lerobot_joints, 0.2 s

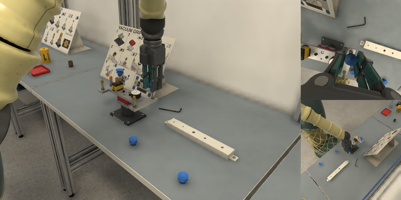R joints 144 17 13 112 -35 -39 45, 689 -222 165, 0 0 -100, -26 -96 0, 28. Torso joints 642. Camera -61 -647 576, 76 44 -48, 50 -87 -1
{"j1.pos": 143.5, "j2.pos": 17.0, "j3.pos": 13.3, "j4.pos": 112.2, "j5.pos": -35.3, "j6.pos": -39.0, "j7.pos": 45.1, "grip.pos": 25, "t1.pos": 642.2}

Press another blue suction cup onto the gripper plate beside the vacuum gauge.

{"j1.pos": 143.4, "j2.pos": 17.0, "j3.pos": 13.3, "j4.pos": 112.2, "j5.pos": -35.3, "j6.pos": -38.9, "j7.pos": 45.1, "grip.pos": 48, "t1.pos": 642.1}
